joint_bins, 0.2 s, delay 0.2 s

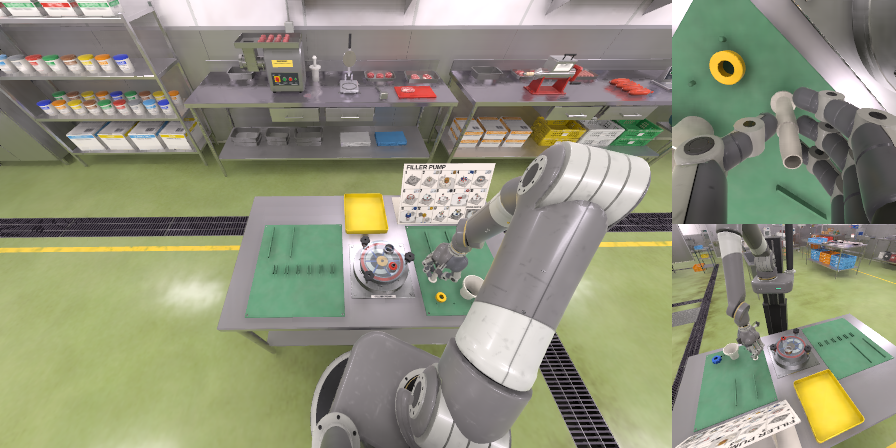R joints 3 42 0 115 -6 26 -76, 535 -27 70, 0 0 -100, 41 91 0, 17, tips 0 -18 175, 30 17 177, 0 22 178, -30 16 177. Torso joints 906. Base. Camera 8 187 911, 55 25 -80, 41 -91 0

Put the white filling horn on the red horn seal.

128 127 128 128 128 129 128 3 128 128 128 128 128 128 128 128 128 128 127 128 128 128 128 128
